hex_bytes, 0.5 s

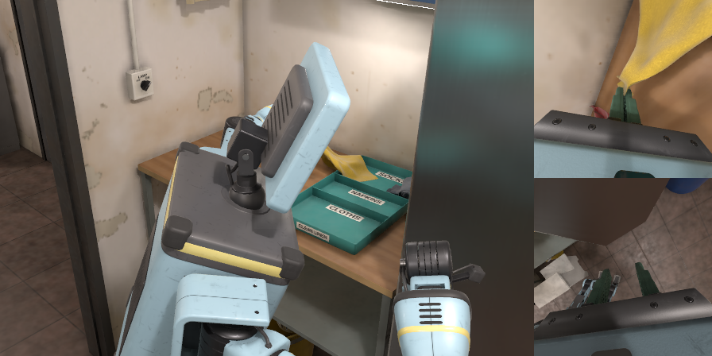R 320 768 797, 25 96 15, 51 0 -86, 43. L 166 876 1917, 31 69 66, -30 73 -62, 2. Base. Camera 969, 0 47 88, 100 0 0

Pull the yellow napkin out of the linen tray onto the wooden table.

8008008008008008009B591474874F81B82A818FFF800800800
